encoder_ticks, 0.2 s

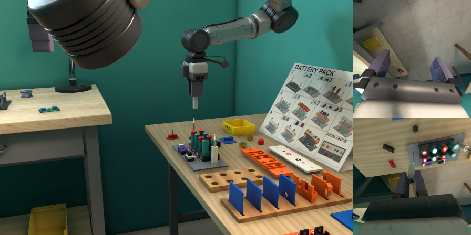R joints -15 53 -22 120 39 -80 7, 273 -350 195, 0 0 -100, -51 86 0, 17. L joints 38 35 -43 117 56 -115 57, 442 193 394, 0 0 -100, 0 100 0, 94. Torso joints 583. Base. Camera 56 836 439, 22 -94 -26, -97 -23 -1
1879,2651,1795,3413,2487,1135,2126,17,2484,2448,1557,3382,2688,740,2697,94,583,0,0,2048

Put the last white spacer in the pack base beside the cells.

1904,2623,1773,3382,2471,1135,2116,9,2484,2448,1557,3382,2688,740,2698,94,583,0,0,2048
